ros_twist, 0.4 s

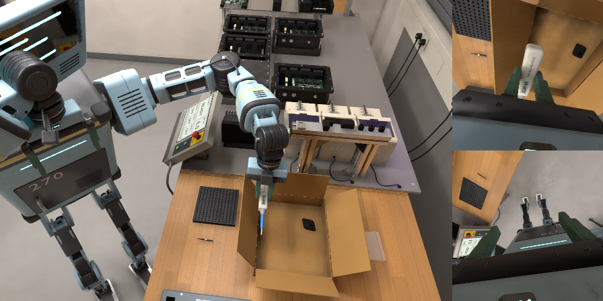R 298 22 1313, 0 0 -100, 0 -100 0, 110. L 497 446 1030, 12 -13 -98, 71 70 -1, 25. Camera 891 -11 1851, -54 43 -73, 62 79 0

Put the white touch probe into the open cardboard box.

right_twist: {linear: {x: 0.000, y: 0.000, z: 0.000}, angular: {x: 0.00, y: 0.00, z: 0.00}}
right_gripper: {position: 0.110}
left_twist: {linear: {x: 0.144, y: 0.076, z: -0.158}, angular: {x: 0.00, y: 0.00, z: 0.00}}
left_gripper: {position: 0.000}
